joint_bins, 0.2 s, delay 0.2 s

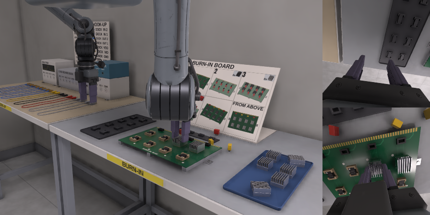R joints -7 6 -38 102 15 -92 23, 319 -56 47, 0 0 -100, 0 -100 0, 33. L joints 76 80 -122 126 -51 -27 -53, 240 371 123, 0 0 -100, 0 -100 0, 60. Torso joints 629. Base. Camera -408 -631 403, 71 65 -26, 68 -74 1

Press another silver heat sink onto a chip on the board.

128 128 128 128 128 128 128 123 128 128 128 128 128 128 128 164 128 128 128 128
